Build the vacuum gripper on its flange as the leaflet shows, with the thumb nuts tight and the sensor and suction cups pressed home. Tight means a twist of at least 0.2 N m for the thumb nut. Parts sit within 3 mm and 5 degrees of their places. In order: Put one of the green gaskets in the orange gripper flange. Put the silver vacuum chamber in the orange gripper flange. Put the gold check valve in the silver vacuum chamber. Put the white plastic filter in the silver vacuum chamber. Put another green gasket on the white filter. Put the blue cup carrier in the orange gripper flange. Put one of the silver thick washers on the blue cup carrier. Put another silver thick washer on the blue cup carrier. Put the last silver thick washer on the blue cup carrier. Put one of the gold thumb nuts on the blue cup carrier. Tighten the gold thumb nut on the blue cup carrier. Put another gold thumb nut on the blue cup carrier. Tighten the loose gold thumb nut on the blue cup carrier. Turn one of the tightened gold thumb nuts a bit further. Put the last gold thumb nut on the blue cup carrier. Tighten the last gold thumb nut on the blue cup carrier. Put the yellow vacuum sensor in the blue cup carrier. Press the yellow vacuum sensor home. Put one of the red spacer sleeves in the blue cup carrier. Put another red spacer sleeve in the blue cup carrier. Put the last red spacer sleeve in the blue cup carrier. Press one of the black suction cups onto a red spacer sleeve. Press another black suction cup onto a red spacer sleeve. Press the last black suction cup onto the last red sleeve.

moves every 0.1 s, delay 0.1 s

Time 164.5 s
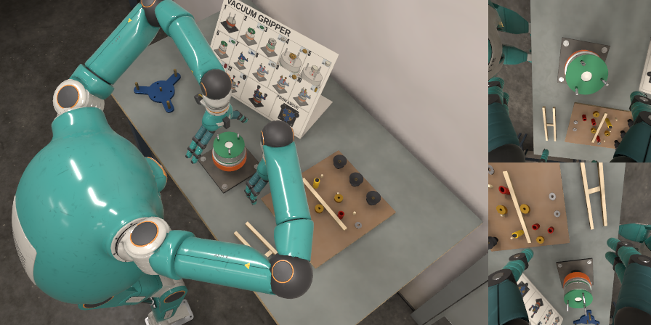C560 R516778399500600500414500449112t500435645i512564647m488564646e519731325 L479778435498600499575502566126t500598630i512402632m488402632e441718499

hold
L496500506500504499500t500496503i500504502m500504502
L492499512500508499500t500488510i500513508m500513508
L488499517499513499500t500488510i500513508m500513508
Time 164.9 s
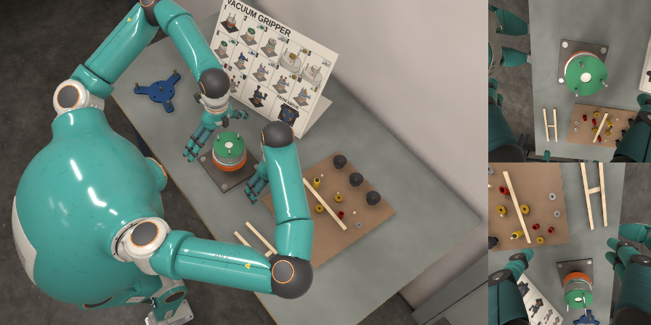C560 R516778399500600500414500449112t500435645i512564647m488564646e519731325 L478778437499600499578502563126t500600627i512401631m488401631e440718500

L486499520499516499500t500488509i500513508m500512508e481502518
L485498521500517499500t500493506i500507505
L485498521500517499500t500494504i500503502m500503502
L485499522500517498500t500499501i500502501m500503502
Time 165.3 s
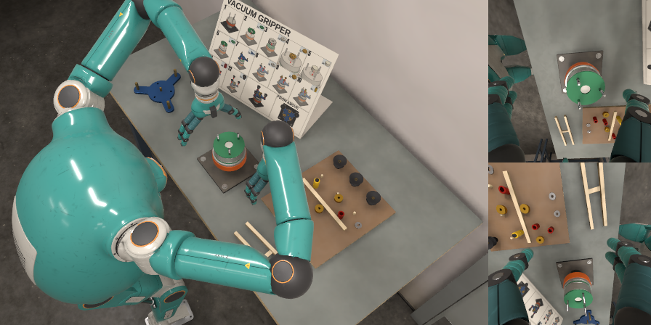C560 R515778399500600500414500449112t500435645i512564647m488564646e519731325 L472777446500600499590501544126t500587638i512414639m488414639e432719508

L485500522500517499500t500495502i500503501m500504502
L485499522500517499500t500487506i500510505m500511505
L485499522500517499500t500499500i500499499m500501500
L484501524500517499500t500494503i500504502m500506503
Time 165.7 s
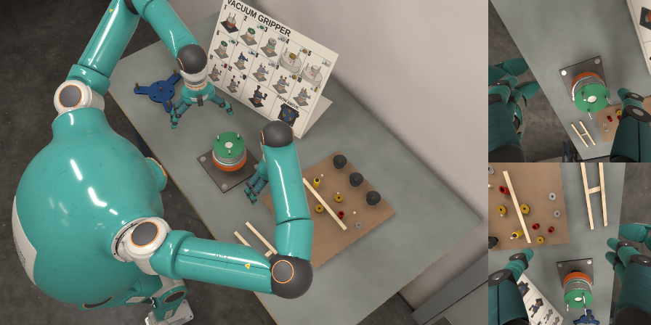C560 R516778399500600500414500449112t500435645i512564647m488564646e519731325 L466777455502600498598498519126t500579642i512420642m488420642e422722516

L483503524500517499500t500505498i500498500m500497499
L483505524499516499500t500498501i500502501m500502501
L484505522499516499500t500488505i500510505m500509504e468506512
L484507522500517498500t500503499i500499500m500498499
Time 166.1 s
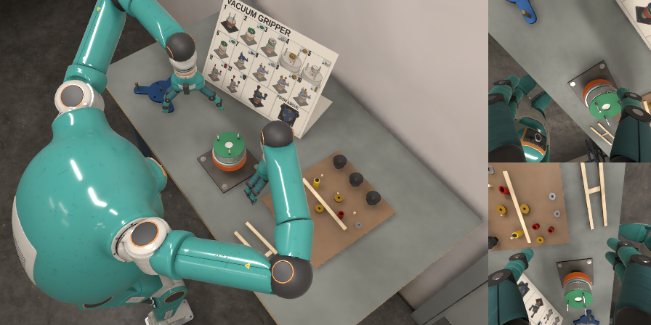C560 R516778399500600500414500449112t500435645i512564647m488564646e519731325 L459778466503600496600496494126t500580642i512419642m488421643e409726523

L483510523500517498500
L483512524500517499500t500509496
L483512524500517499500m500497499
L483512524500517499500
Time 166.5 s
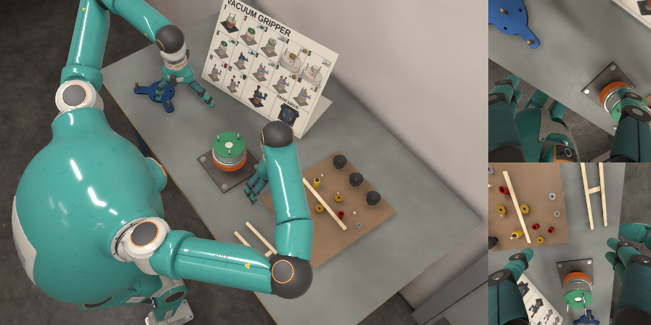C560 R516778399500600500414500449112t500435645i512564647m488564646e519731325 L452782474505600495596494472126t500582641i512419642m488419642e395730527

L482512524500517498500
L482512523500517498500
L482512523500517499500
L482511524500517499500
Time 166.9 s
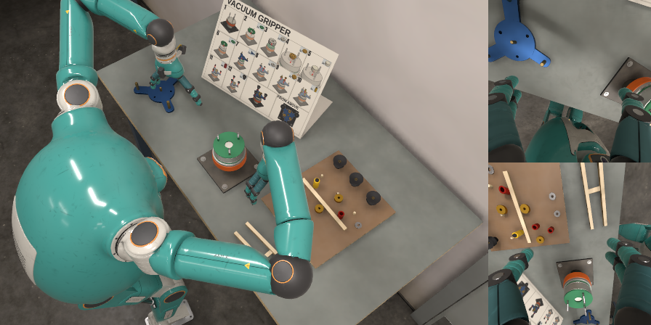C560 R515778399500600500414500449112t500435645i512564647m488564646e519731325 L444788486506600493584491446126t500583641i512418642m488418642e378733528

L482511524500517499500
L482511524500517499500
L483511524500517498500
L483511523500517498500
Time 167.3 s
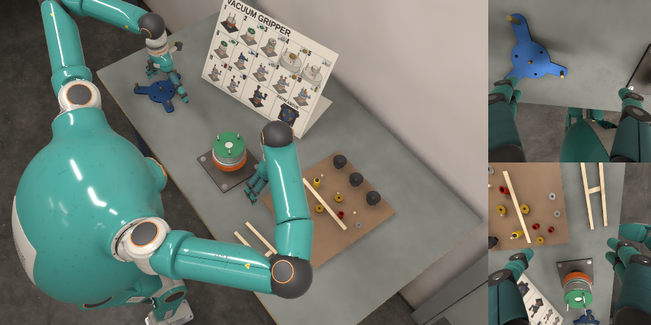C560 R515778399500600500414500449112t500435645i512564647m488564646e519731325 L436793496506599491567490427126t500583641i512418642m488418642e364733525

L484512521500517499500
L487512519500516499500
L489514516500514499500
L492523512500509499500
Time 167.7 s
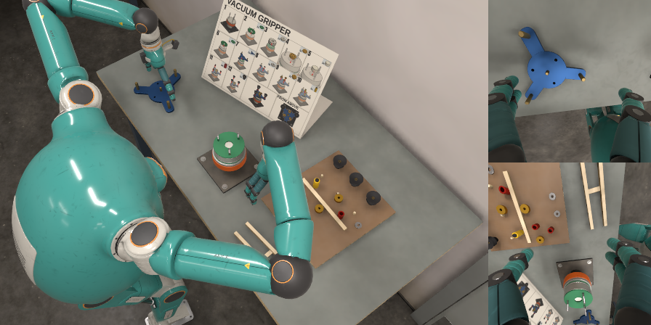C560 R515778399500600500414500449112t500435645i512564647m488564646e519731325 L430798505506599489547488413126t500583641i512418642m488418642e354732520

L494530509
L496528505
L498521501
L500511499
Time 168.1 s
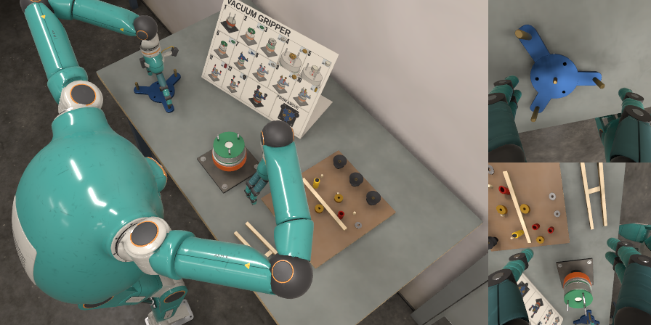C560 R516778399500600500414500449112t500435645i512564647m488564646e519731325 L428809509506599489542487410126t500583641i512418642m488418642e352732520

hold
hold
hold
L501503502t500499501i500501500
L501506503t500493503i500505502m500505502
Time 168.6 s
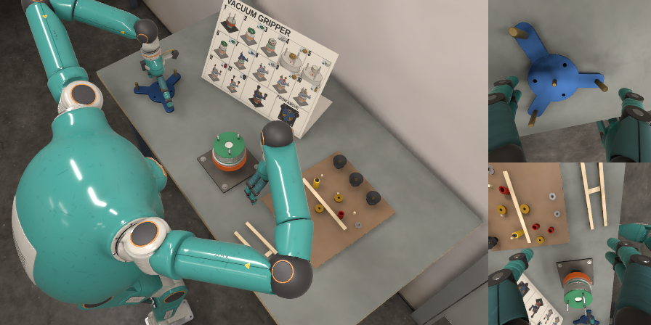C560 R516778399500600500414500449112t500435645i512564647m488564646e519731325 L428811508506599489543488410126t500583641i512418642m488418642e353732520

L501507502t500496502i500503502m500503502
L500507501t500495503i500503502m500504502
L500507500t500487505i500509504m500510504
L500506500t500501500i500501501m500501501
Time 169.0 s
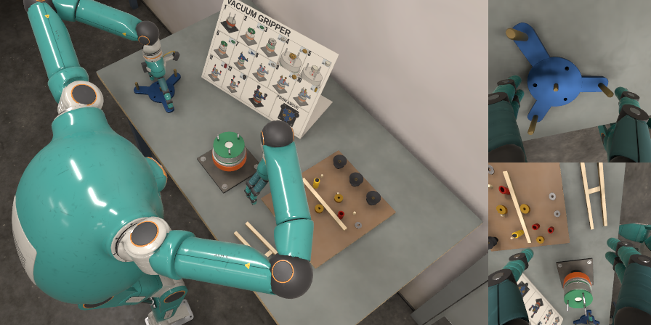C560 R516778399500600500414500449112t500435645i512564647m488564646e519731325 L428814509506599489543488410126t500578644i512422644m488422644e354733521

L500504500t500497501i500504502m500503502
L500502500t500506498i500497499m500496499
Lm500498499
Lm500498499
hold
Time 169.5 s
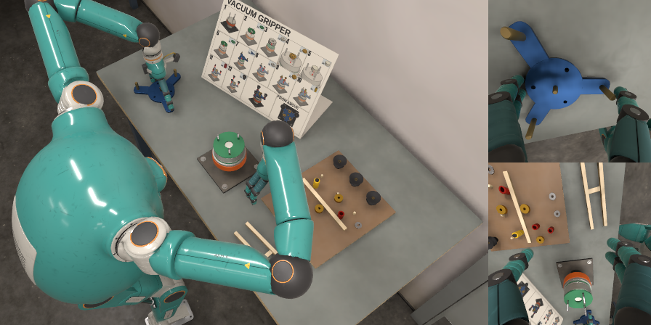C560 R515778399500600500414500449112t500435645i512564647m488564646e519731325 L428815509506599489543488410126t500579644i512423645m488423645e355733521

L499500500500501501500
L499500499t500499500
hold
hold
hold
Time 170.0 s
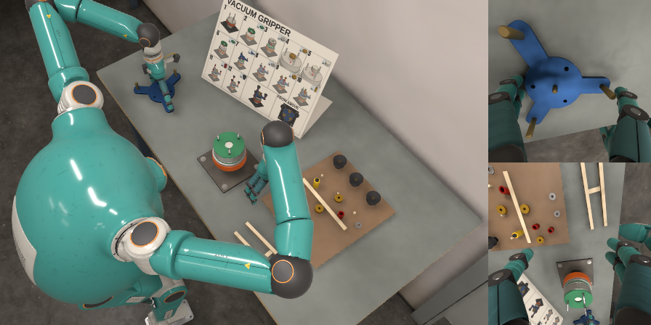C560 R516778399500600500414500449112t500435645i512564647m488564646e519731325 L428815509505599489542488410126t500578644i512423645m488423645e355733522

Lt500495502i500504502m500504502
Lt500494502m500505502
Li500504502
Lt500501500i500504501m500504501
Lt500497501i500501500
Lt500494502i500502501m500505502
Lm500504502
Lt500493502i500504502m500505502
Lt500495502m500506502
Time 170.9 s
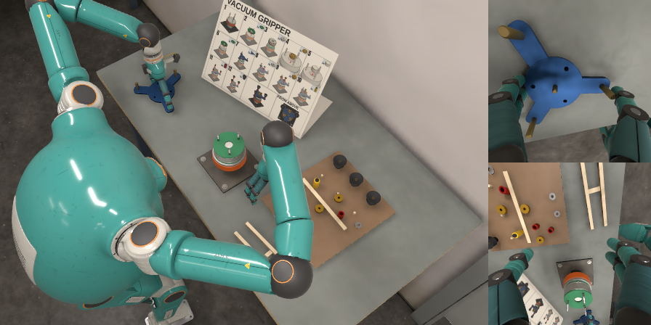C560 R516778399500600500414500449112t500435645i512564647m488564646e519731325 L428815509505599489542488410126t500573645i512426646m488426646e355733522

hold
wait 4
L497501504
L494501508
L492501512500498500500
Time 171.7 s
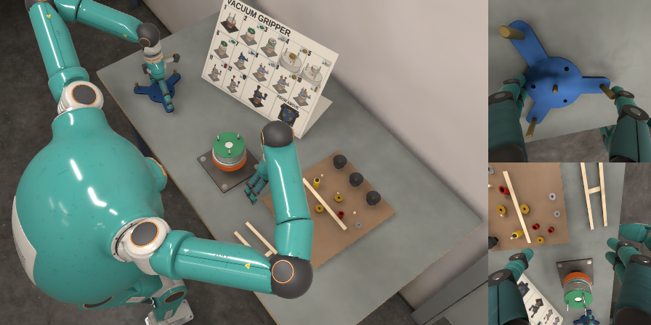C560 R516778399500600500414500449112t500435645i512564647m488564646e519731325 L428815509505599489542488410126t500574645i512426647m488427646e354733521

L491500515
L491500516500498500500
L492501516499498500500
L491501516500498500500
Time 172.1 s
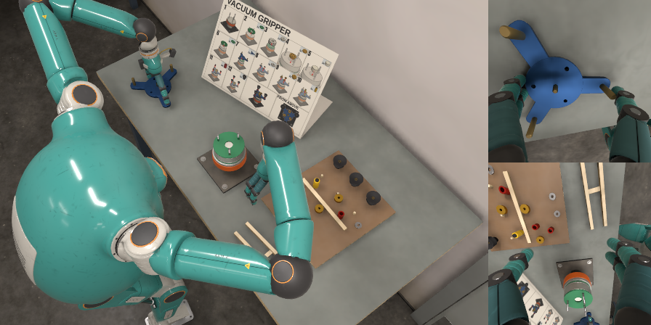C560 R516778399500600500414500449112t500435645i512564647m488564646e519731325 L424815515505599489544488411126t500574645i512427647m488427646e351732519

L491501515500498500500e492500496
L490501515500498500500
L491501516500498500500t500493502i500502500m500504501
L491501516500498500500
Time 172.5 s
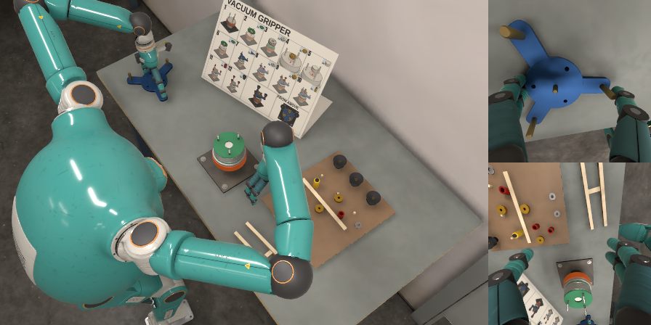C560 R516778399500600500414500449112t500435645i512564647m488564646e519731325 L420815521505599489547488412126t500574645i512427647m488427646e348731517

L491501515500498500500
L490501516500498500500
L490501515500498500500
L491501515500498500500
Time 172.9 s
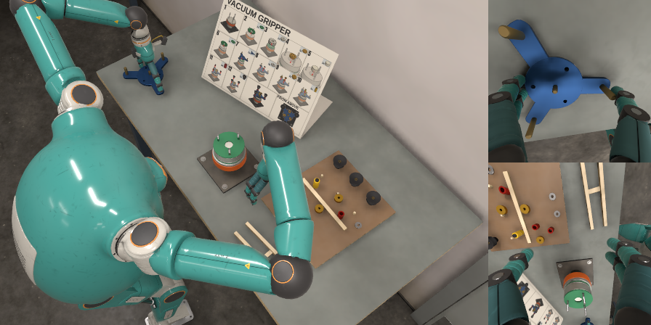C560 R516778399500600500414500449112t500435645i512564647m488564646e519731325 L417816528505599490549488414126t500573645i512426646m488426646e346730516

L491501516500498500500
L491501516500498500500
L490501515500497500500
L490501516
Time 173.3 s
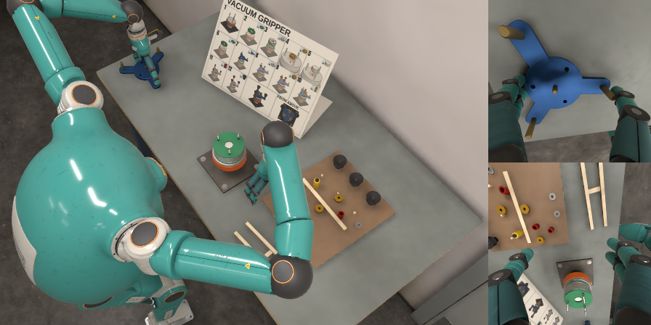C560 R516778399500600500414500449112t500435645i512564647m488564646e519731325 L413816535506599490552488415126t500573645i512426646m488426646e345730515

L491501516500498500500
L491501515500498500500
L491501515500498500500
L491501514500498500500
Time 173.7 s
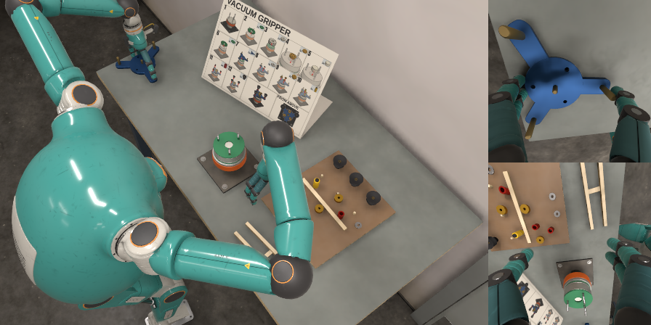C560 R516778399500600500414500449112t500435645i512564647m488564646e519731325 L409816541506599490555488417126t500573645i512426646m488426646e344729514

L492501513
L494501510500499500500
L496501507
L498501504i500503502m500506502
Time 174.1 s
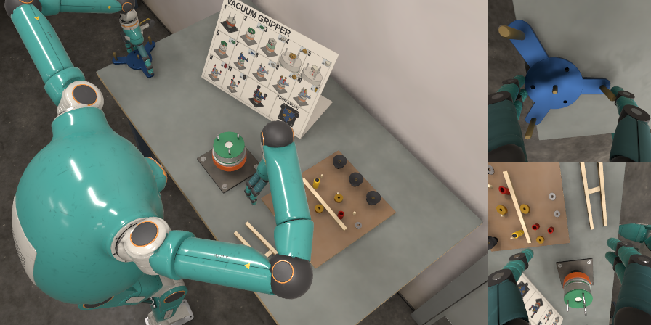C560 R516778399500600500414500449112t500435645i512564647m488564646e519731325 L405816546506599490556488418126t500573645i512426646m488426646e344729514

hold
hold
Lt500497501i500502500m500503501
L501501499t500499500i500500499m500499500
L501502498499500498500t500501500i500498499m500498500
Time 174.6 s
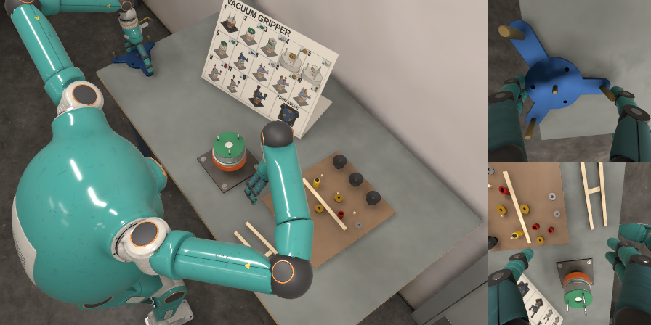C560 R516778399500600500414500449112t500435645i512564647m488564646e519731325 L405816547506599490557488418126t500573645i512426647m488427646e344729514

L501503498498500497500t500503500i500497499m500497500
L500504499497501497500t500504499i500496499m500497499
L500504499t500504499i500497499
Lt500503499i500498499m500498499
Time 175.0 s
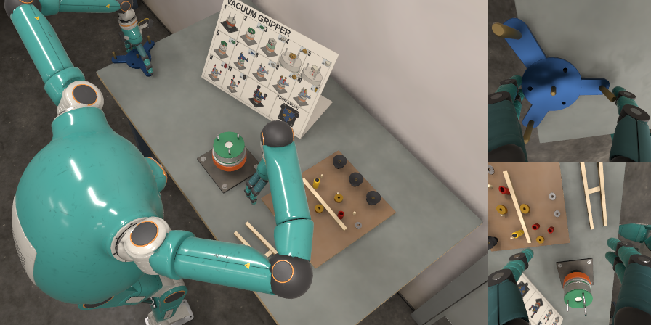C560 R515778399500600500414500449112t500435645i512564647m488564646e519731325 L405817547509599487556485418126t500577644i512422645m488422645e344729514

L500501499t500502499i500500499m500499499
Lt500500499i500501500
Lt500499500
hold
hold
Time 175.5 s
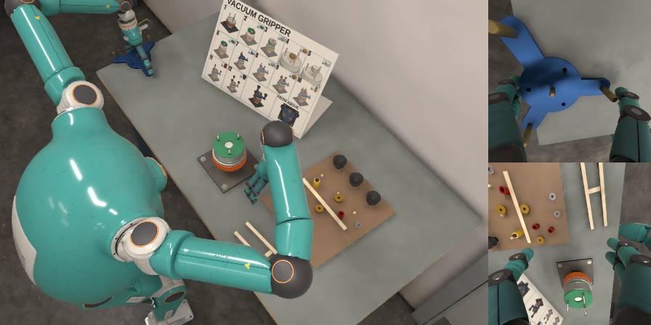C560 R516778399500600500414500449112t500435645i512564647m488564646e519731325 L405818547509599487555484418126t500578643i512421644m488421644e344729514

Lt500496502i500504502m500505502
Li500505503m500506503
Lt500496502i500501500
Lt500499501i500503501m500501501
Lt500490504i500510503m500508503
Lt500480506i500517506m500516505
Lt500477506i500519506m500519505
Lt500477506i500521507m500520506
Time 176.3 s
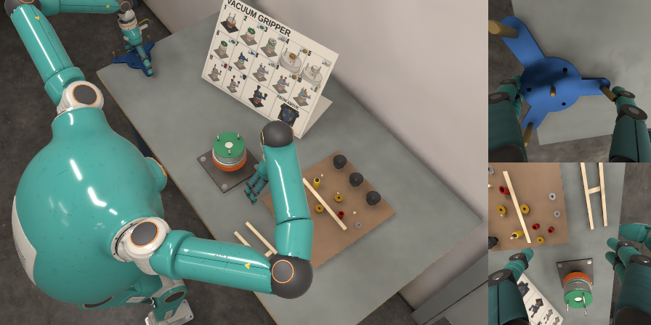C560 R515778399500600500414500449112t500435645i512564647m488564646e519731325 L405817547509599487555484418126t500573646i512424645m488424645e344729514

hold
Lt500480505m500520506
Li500522506
hold
L500501501499500500500
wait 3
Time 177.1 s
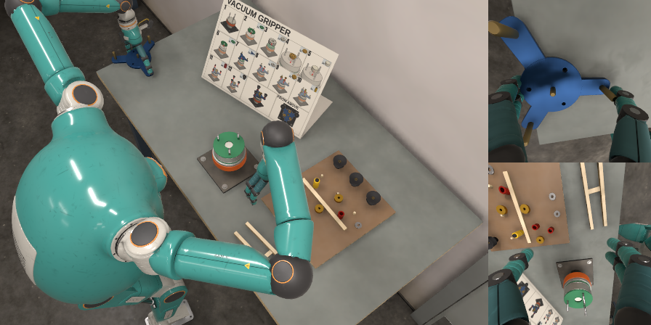C560 R516778399500600500414500449112t500435645i512564647m488564646e519731325 L405817547509599487556484418126t500572646i512424645m488424645e344729514

L500500500
L500498500e497503500
L500496500
L501494500
L500493499
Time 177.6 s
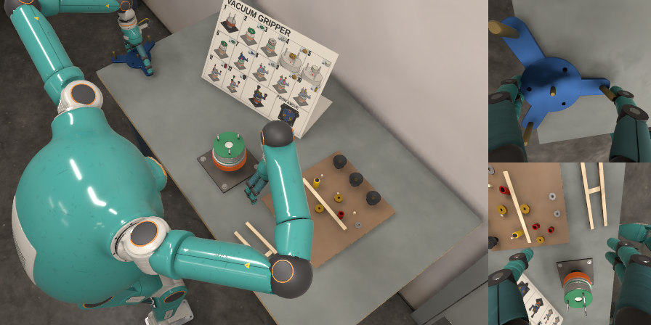C560 R516778400500600500414500449112t500435645i512564647m488564646e519731325 L405817547509599486555483418126t500572646i512424645m488424645e344730514

L501491499
L502492497
L502493495
L505495493
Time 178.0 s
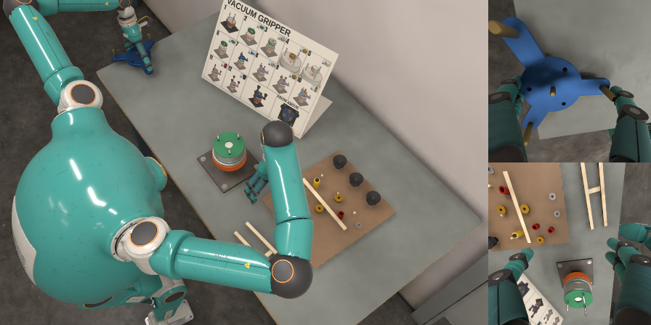C560 R516778399500600500414500449112t500435645i512564647m488564646e519731325 L406814546509599486555483418126t500572646i512424645m488424645e343730514

L508496491
L509498488
L509499487
L508499487
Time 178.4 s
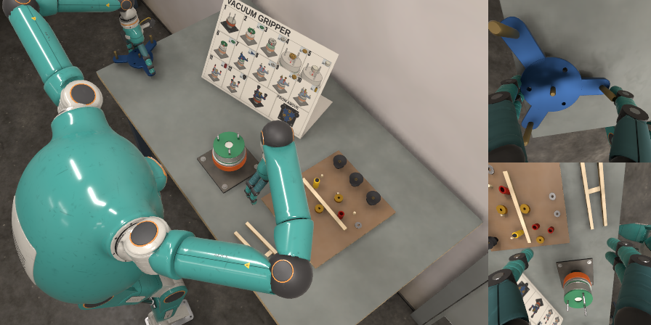C560 R516778399500600500414500449112t500435645i512564647m488564646e519731325 L408813542509599486555483418126t500572646i512424645m488424645e343729513

L507498488
L505499493
hold
L500499500
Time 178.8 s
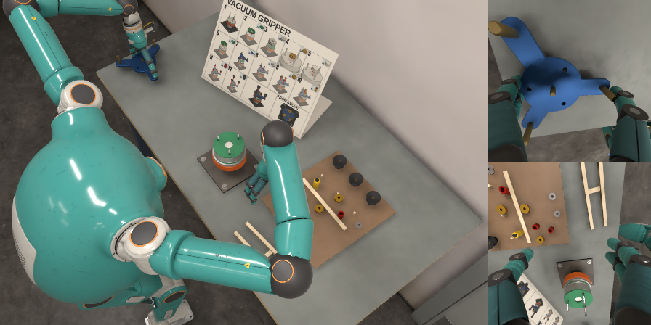C560 R516778399500600500414500449112t500435645i512564647m488564646e519731325 L411813537509599486555483418126t500572646i512424645m488424645e343729514

hold
L500499498
L505499493501499500500
L509498487501498500500
